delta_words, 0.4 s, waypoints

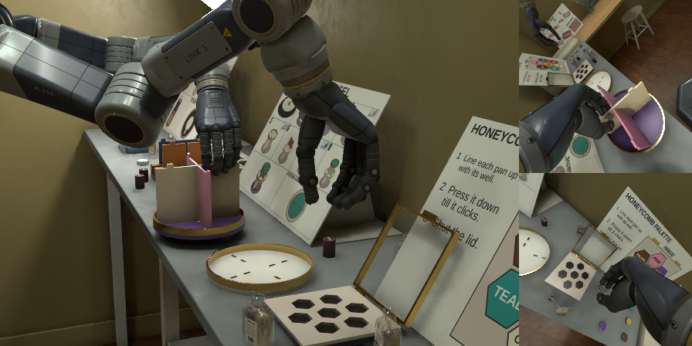R 79 227 769, -16 99 -6, 91 17 37, 15, tips 15 32 124, 21 62 126, 4 62 125, -13 63 121, -28 65 109. L -92 302 1198, -1 100 3, -18 -3 98, 16, tips 15 -31 124, 22 -62 126, 4 -62 125, -13 -63 122, -27 -65 109. Base. Camera 431, 0 25 97, 100 0 0

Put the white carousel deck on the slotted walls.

R away 1 open 1t500500500i500500500m500500500r500499500l500500500 L right 2 near 2 tipnear 1 ccw 3 close 1t501499500i499500499m500500500r500500500l500500500
